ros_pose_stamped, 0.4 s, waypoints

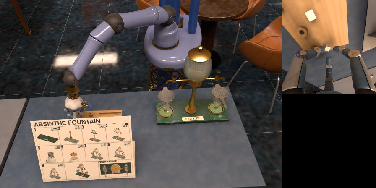R 564 -425 46, 16 -13 -98, 76 -61 21, 29, tips 0 -23 147, 19 11 147, -19 11 146. Base. Camera 1267 106 1065, -66 -15 -74, -17 98 -5
pose: {position: {x: 0.5642, y: -0.4250, z: 0.0457}, orientation: {x: 0.897, y: 0.430, z: 0.046, w: 0.093}}
gripper: {position: 0.0286}
thumb: {thumb_x: 0.0000, thumb_y: -0.0226, thumb_z: 0.1468}
index: {index_x: 0.0190, index_y: 0.0111, index_z: 0.1468}
middle: {middle_x: -0.0191, middle_y: 0.0114, middle_z: 0.1465}
base: {forward: 0.0000, left: 0.0000, turn_left: 0.000}

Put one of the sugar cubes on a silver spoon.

pose: {position: {x: 0.5639, y: -0.4241, z: 0.0268}, orientation: {x: 0.889, y: 0.446, z: 0.046, w: 0.094}}
gripper: {position: 0.0287}
index: {index_x: 0.0191, index_y: 0.0112, index_z: 0.1468}
middle: {middle_x: -0.0192, middle_y: 0.0116, middle_z: 0.1466}
